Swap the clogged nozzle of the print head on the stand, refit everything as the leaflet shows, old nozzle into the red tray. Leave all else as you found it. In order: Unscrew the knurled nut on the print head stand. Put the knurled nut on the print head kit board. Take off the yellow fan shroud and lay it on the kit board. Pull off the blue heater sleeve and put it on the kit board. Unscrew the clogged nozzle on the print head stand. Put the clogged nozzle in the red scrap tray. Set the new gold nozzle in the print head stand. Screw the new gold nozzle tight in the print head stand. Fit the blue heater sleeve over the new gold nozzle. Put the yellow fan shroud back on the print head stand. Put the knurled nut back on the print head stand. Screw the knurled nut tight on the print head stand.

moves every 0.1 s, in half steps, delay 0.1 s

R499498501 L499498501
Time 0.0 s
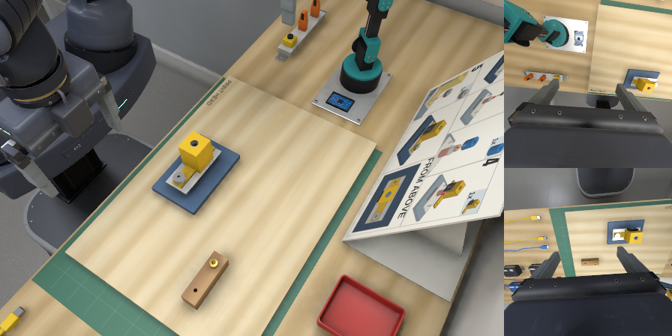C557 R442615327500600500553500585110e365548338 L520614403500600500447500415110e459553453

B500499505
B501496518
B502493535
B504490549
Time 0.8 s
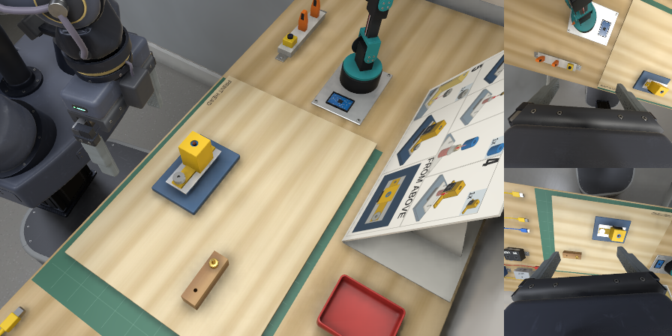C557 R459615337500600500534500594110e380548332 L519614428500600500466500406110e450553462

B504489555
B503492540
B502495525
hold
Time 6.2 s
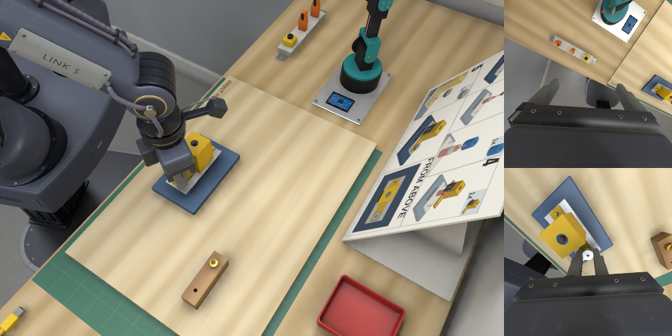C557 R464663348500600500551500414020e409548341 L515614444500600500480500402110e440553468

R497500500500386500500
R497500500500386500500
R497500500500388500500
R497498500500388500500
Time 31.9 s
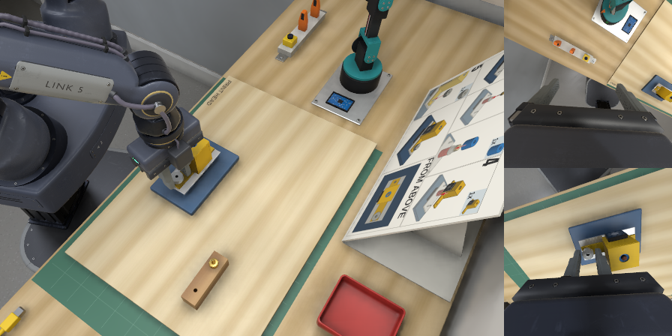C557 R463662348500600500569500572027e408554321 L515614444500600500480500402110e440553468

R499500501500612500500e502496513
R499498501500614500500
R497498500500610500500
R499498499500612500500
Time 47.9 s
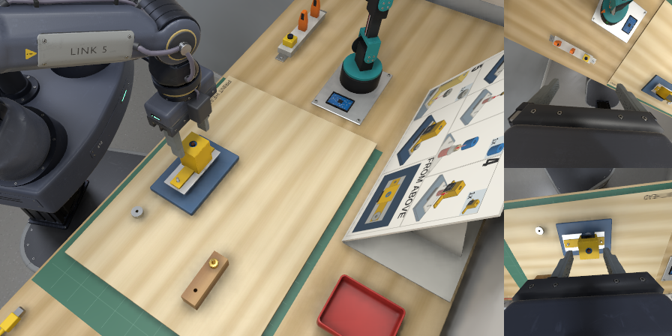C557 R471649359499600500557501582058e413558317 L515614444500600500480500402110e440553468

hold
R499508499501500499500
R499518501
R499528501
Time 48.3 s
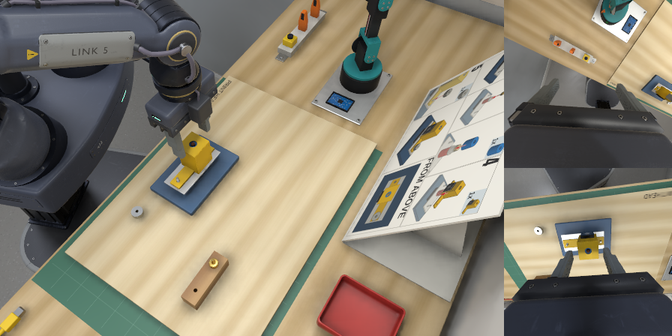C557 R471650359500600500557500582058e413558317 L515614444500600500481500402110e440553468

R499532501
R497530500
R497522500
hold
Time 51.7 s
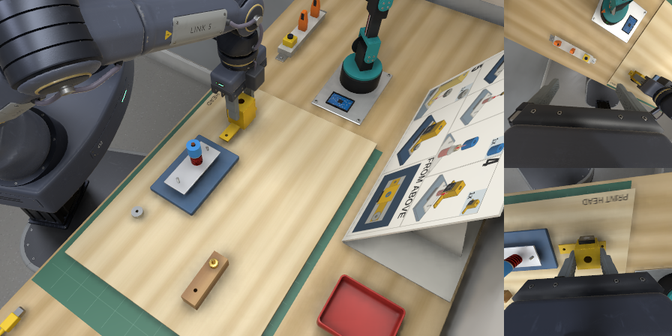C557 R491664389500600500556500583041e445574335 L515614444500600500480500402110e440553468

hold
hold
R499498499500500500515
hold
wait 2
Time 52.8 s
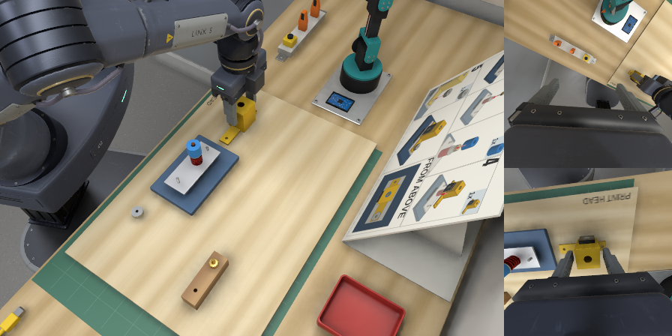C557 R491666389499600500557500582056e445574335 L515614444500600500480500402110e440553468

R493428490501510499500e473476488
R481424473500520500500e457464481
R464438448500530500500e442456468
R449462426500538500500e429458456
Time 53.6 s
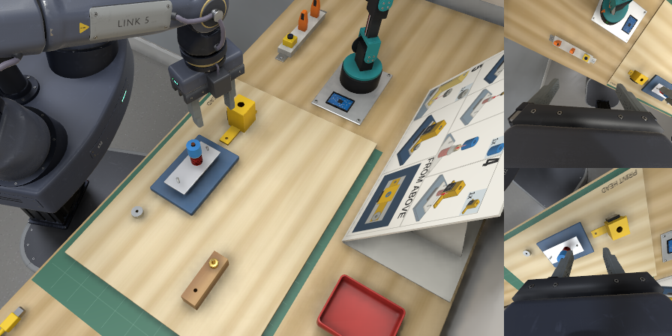C557 R478647370501600500583499556056e422559323 L515614444500600500480500402110e440553468

R465504452500518500500
R480504472
R490502490499502501500
R496500499
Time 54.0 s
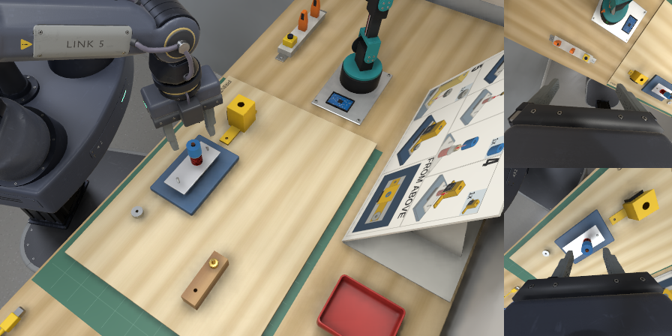C557 R471648359501600500590499544056e411556320 L515614444500600500481500402110e440553468

R497498500500500500500
hold
hold
R500508503500500500483
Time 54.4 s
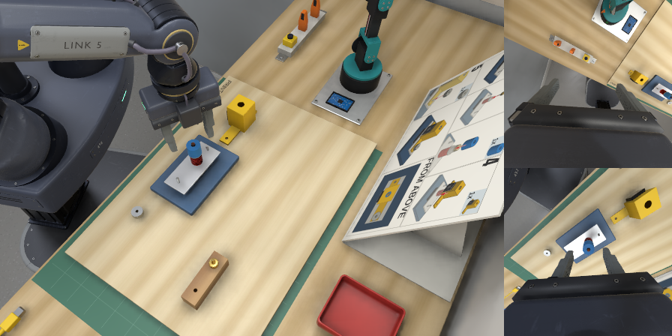C557 R471648358500600500590500543056e411556320 L515614444500600500480500402110e440553468

R500520503
R499528501
R497532500
R499528501
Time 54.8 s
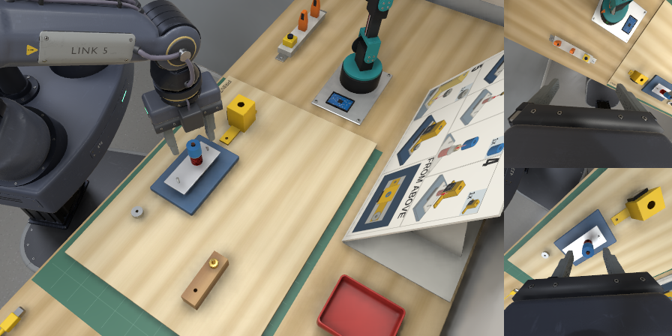C557 R471652359500600500590500543056e413557320 L515614444500600500480500402110e440553468

R499520501
R499510499
hold
hold
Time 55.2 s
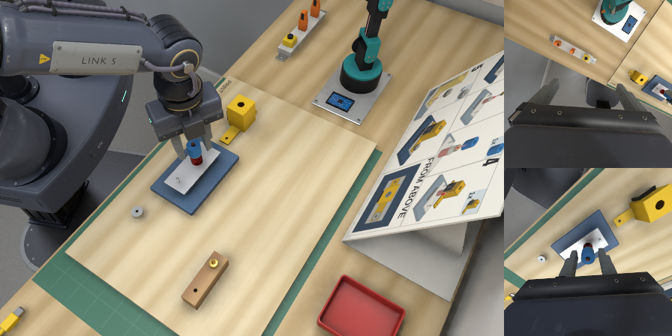C557 R471657359500600500590500543039e416558320 L515614444500600500480500402110e440553468

hold
R499498501500500500461
hold
hold
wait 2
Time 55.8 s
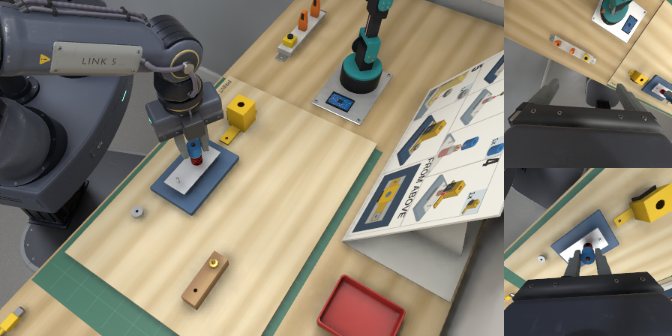C557 R471657359500600500590500543027e416558320 L515614444500600500481500402110e440553468

hold
R499490499
R499476499e491498494
R499458496500502500500
R496446490500504500500
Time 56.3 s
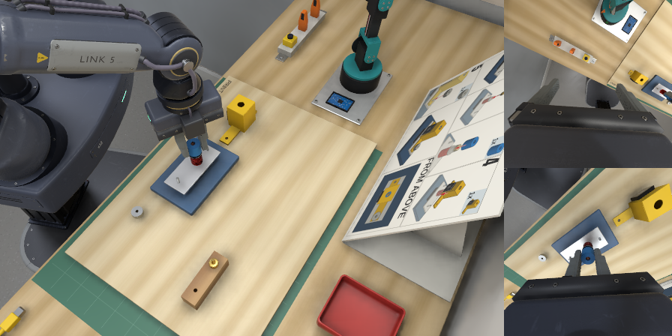C557 R471655359500600500590500543024e415557320 L515614444500600500480500402110e440553468

R488452469500512500500
R478472437500524500500
R469488409500538500500
R467496396500548500500
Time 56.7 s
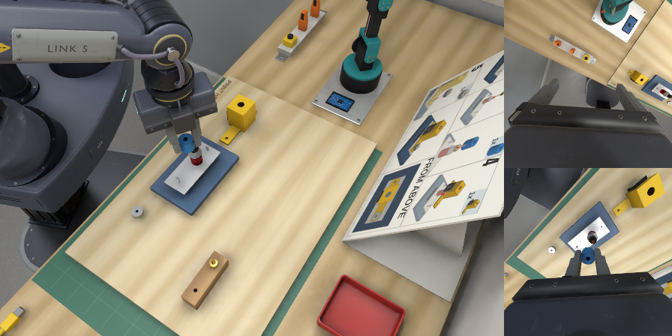C557 R469646352500600500594500534024e405554319 L515614444500600500481500402110e440553468

R469514400500554500500
R470542413500556500500
R475570434500554500500
R485590461499548501500
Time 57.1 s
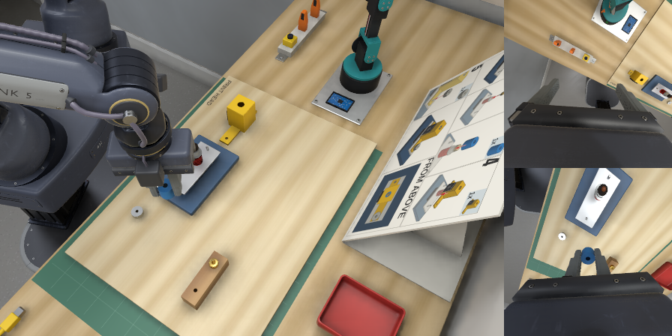C557 R462649331500600501600500497024e395552318 L515614444500600500481500402110e440553468

R491592480499538501500e548526474
R496578493499524499500e545526477
R496556499500512497500
R497536500
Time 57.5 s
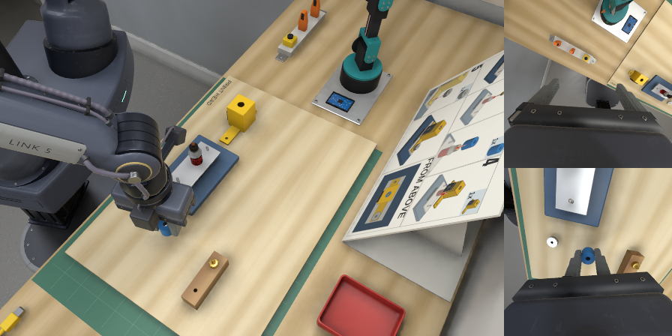C557 R460666325499600501596501470024e403556314 L515614444500600500481500402110e440553468

R499518501500502500500
hold
hold
R499502501500498500514
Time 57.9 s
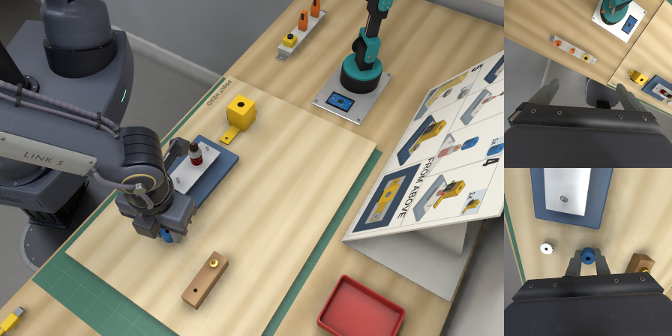C557 R460673325500600500594500466024e407558313 L515614444500600500480500402110e440553468

R499502501500498500512
hold
R500500500500500500500
R500494500
R500480500
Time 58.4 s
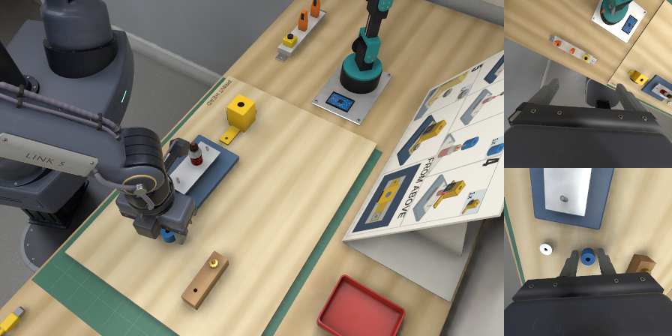C557 R460673325500600500594500467036e407558313 L515614444500600500480500402110e440553468

R499462501
R497434503500510500500
R500412508500520500500
R509402531500532500500
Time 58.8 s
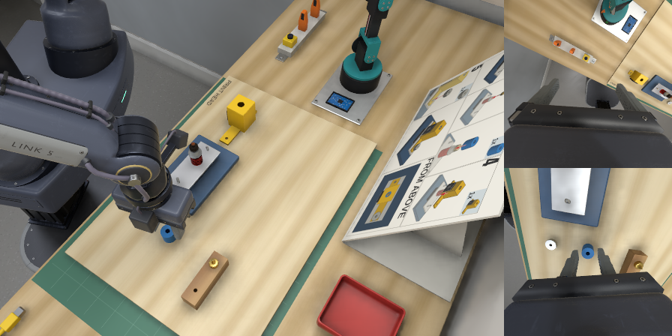C557 R460665325500600500593500464036e402555315 L515614444500600500481500402110e440553468

R516412555500540500500
R524444582500544500500
R531474600500546500500
R533494604500542500500
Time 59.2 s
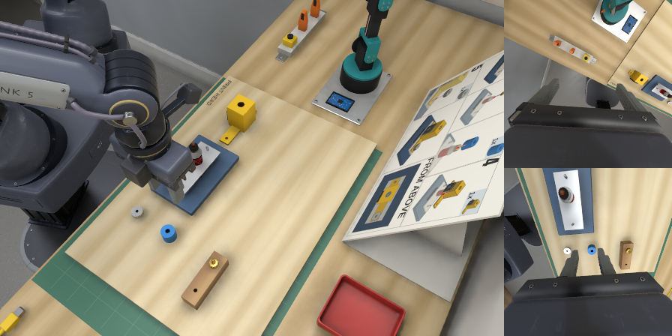C557 R463649333501600500583499444036e397551320 L515614444500600500481500402110e440553468

R528502597500536500500e562510513
R521504573500526500500
R515506548500514500500
R506504523501506499500
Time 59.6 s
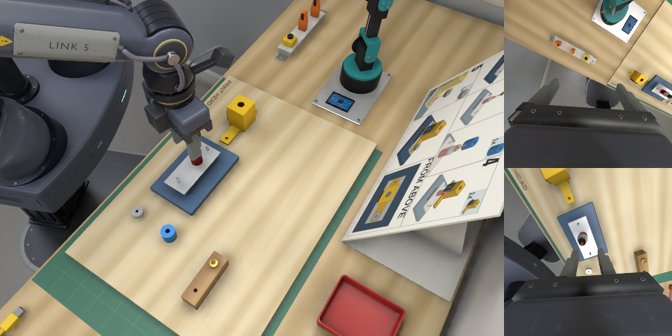C557 R469648354500600499564500423036e408553323 L515614444500600500480500402110e440553468

R500502508
hold
hold
R497510500500500500491
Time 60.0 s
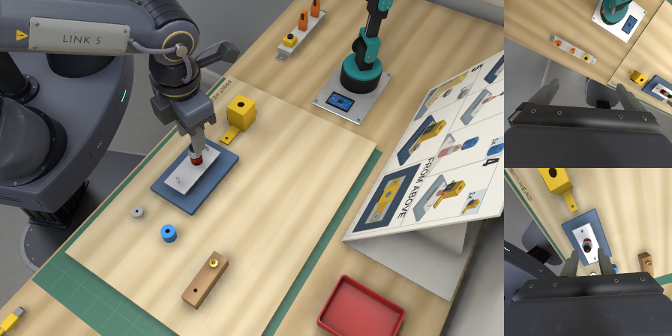C557 R471649359500600500560500420036e410553324 L515614444500600500480500402110e440553468

R499520501
R499524501e513502510
R497522500e510500513
R497512500
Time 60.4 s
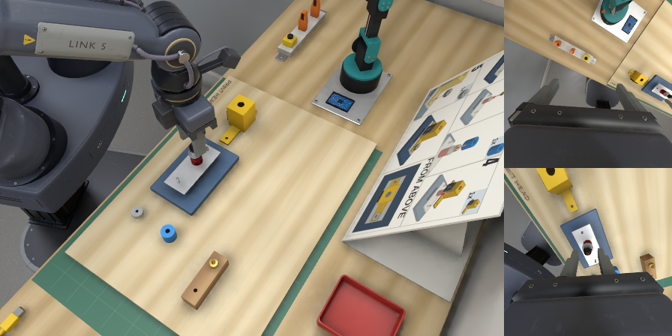C557 R471652359500600500560500420031e412554325 L515614444500600500481500402110e440553468

R497504500
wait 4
R497498500500500500473
hold
hold
hold
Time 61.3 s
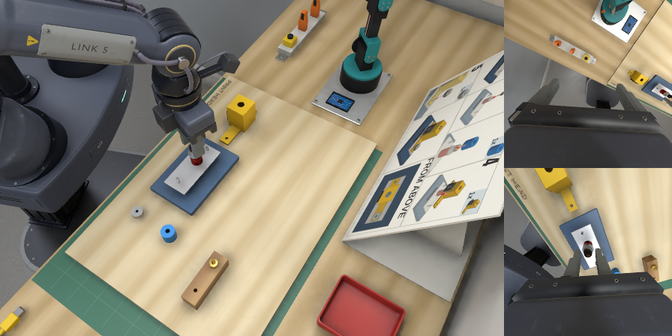C557 R471654359500600500560500420027e413554326 L515614444500600500481500402110e440553468

hold
hold
hold
hold
R499498501500476500500
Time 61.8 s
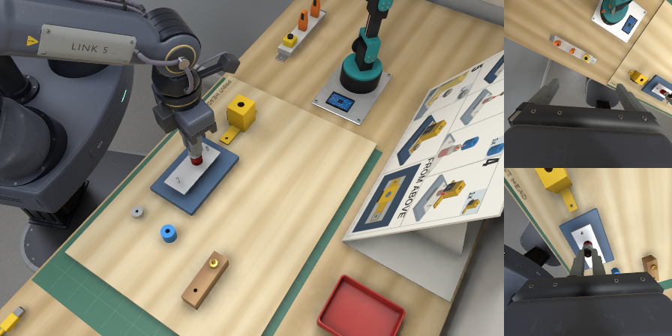C557 R471654359500600500560500420013e413554326 L515614444500600500480500402110e440553468

R500498500500432500500
R500498500500400500500
R500498500500388500500
R500498500500388500500e508514477
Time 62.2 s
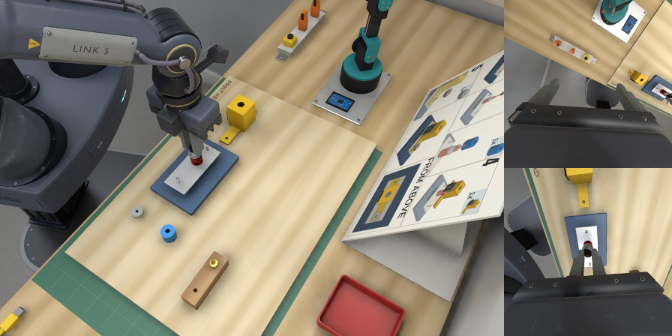C557 R471654359500600500588500452014e413555324 L515614444500600500480500402110e440553468

R500498500500388500500
R499498501500386500500
R499498501500388500500
R499498501501388501500e508518474
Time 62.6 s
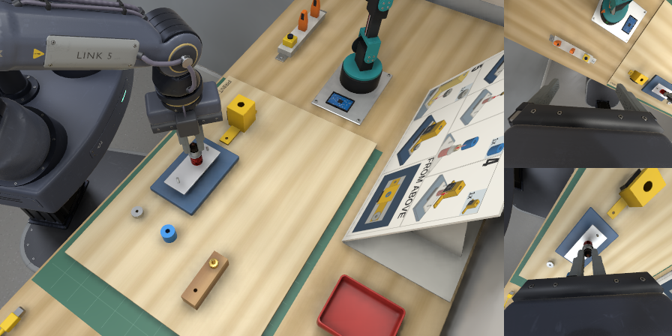C557 R471654359500600500595500531014e414557320 L515614444500600500480500402110e440553468

R499498501501390501500
R499498501500388500500
R499498501500388500500e511520474
R499498501500388500500
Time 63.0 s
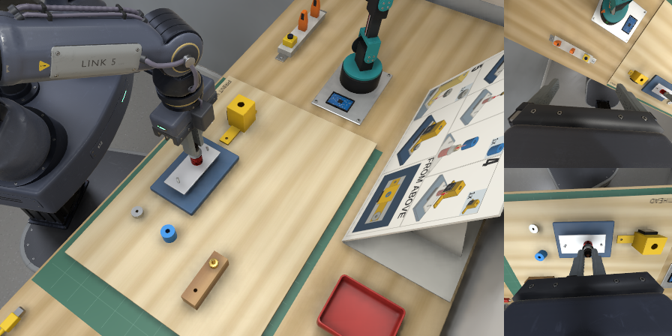C557 R471654359500600500542500591014e416560315 L515614444500600500480500402110e440553468

R499498499500390500500
R499498499500390500500
R499498499500390500500e512526473
R499498499500390500500
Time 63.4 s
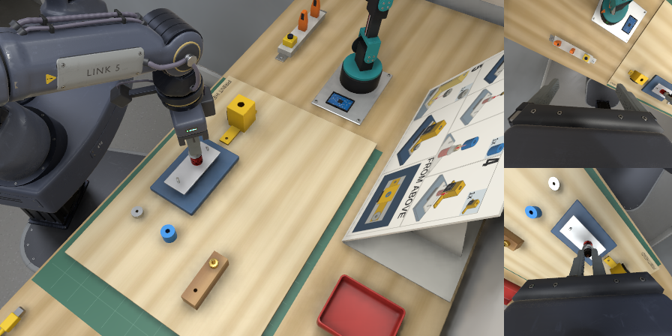C557 R471654359500600500462500592014e417564310 L515614444500600500481500402110e440553468

R499498499500390500500
R499498499500388500500e514530474
R499500499500388500500
R499500499500388500500
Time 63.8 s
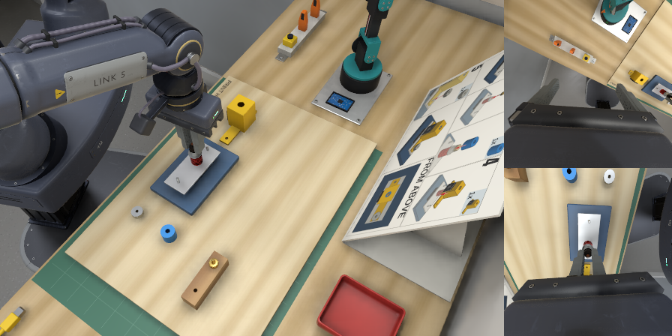C557 R471654359500600500411500545014e420570305 L515614444500600500481500402110e440553468

R499500499500388500500e514536477
R499500499500388500500
R500500497500390500500e515538476
R500500497500390500500
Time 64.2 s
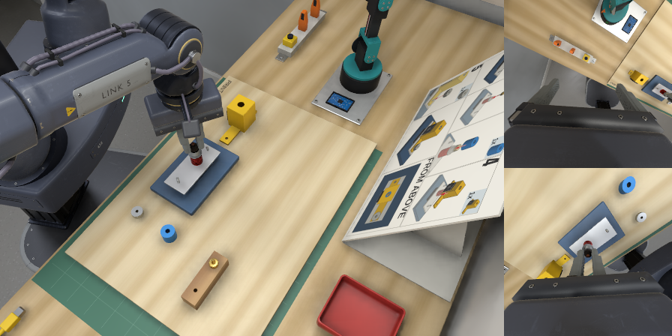C557 R471654359500600500407500464014e422577300 L515614444500600500481500402110e440553468

R500500497500388500500e517540480
R501500499499390499500
R501500499500390497500e515540484
R501500499501388499500
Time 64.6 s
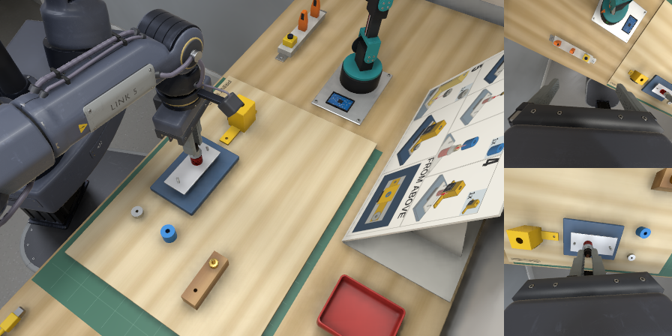C557 R471654359499600500462500408014e426585296 L515614444500600500480500402110e440553468

R500500500500390500500
R500500500499400499500e513536487
R500500500501424499500
R500500500500440500500
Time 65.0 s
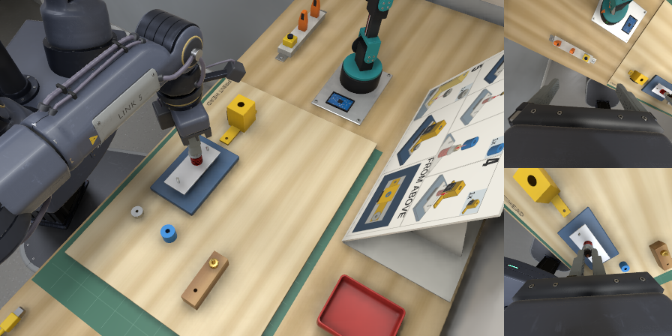C557 R471654359500600500548500412014e428593293 L515614444500600500480500402110e440553468

R500500500500446500500e514534494
R500500500500456500500e527566493
R500500500501476499500e521560493
hold
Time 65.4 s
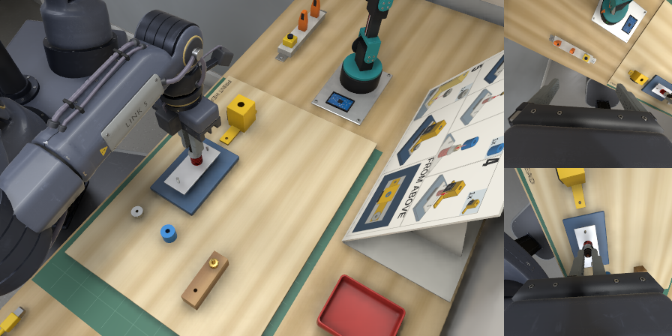C557 R471654359500600500578500438014e432601291 L515614444500600500481500402110e440553468

hold
R500500500499500499515
R500500500499500499508
hold
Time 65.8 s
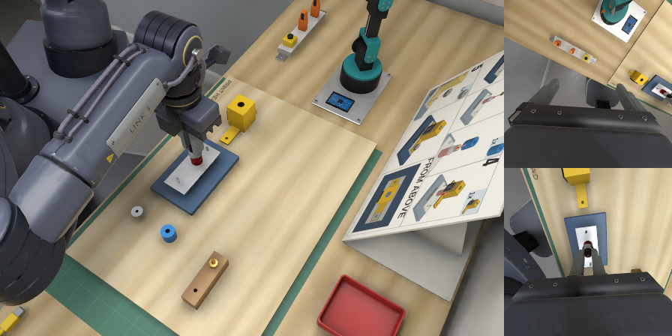C557 R471654359500600500580500440014e433605291 L515614444500600500480500402110e440553468

R500500500500502500500
R499500501500504500500
R497500503500538500500
R497498503500580500500e493476504
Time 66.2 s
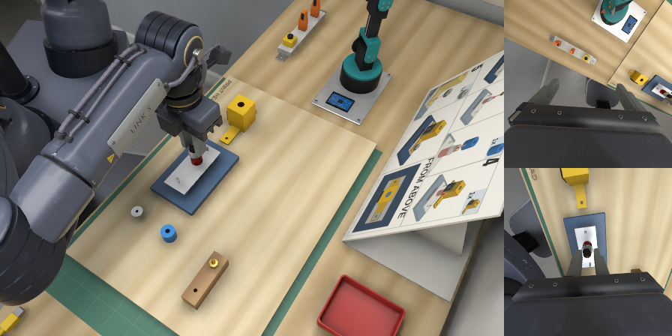C557 R471654359500600500580500440021e433604291 L515614444500600500480500402110e440553468

R499498501500604500500
R499498499500610500500e489466506
R497498500500612500500
R497500500500612500500e487466507
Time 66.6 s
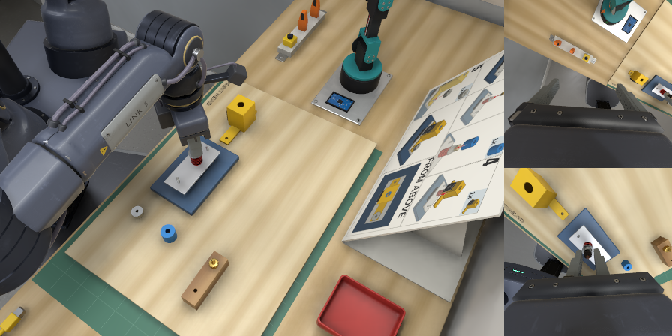C557 R471654359500600500524500403022e430598292 L515614444500600500480500402110e440553468

R497500500500612500500
R499498501500610500500e489466511
R499496501500612500500
R500498500500610500500e487466513
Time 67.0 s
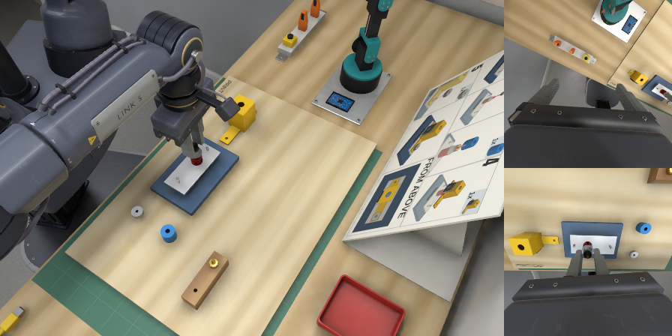C557 R471654358500600500454500411022e427590294 L515614444500600500481500402110e440553468

R497498500500612500500
R497500500500612500500e488466516
R499498501500610500500
R499498501500610500500e489466520
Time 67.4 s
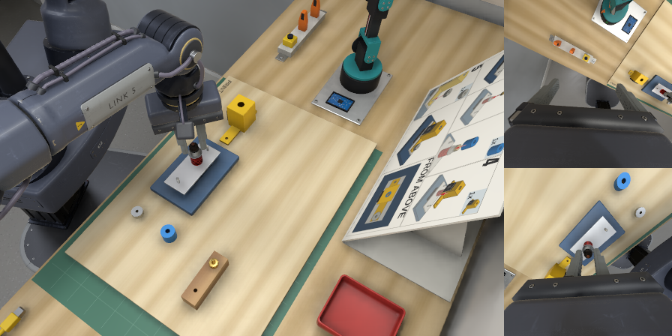C557 R471654359500600500401500484022e424582297 L515614444500600500480500402110e440553468

R497498500500610500500
R499498499500612500500e488468521
R500498500500612500500
R499498501500612500500e490472521
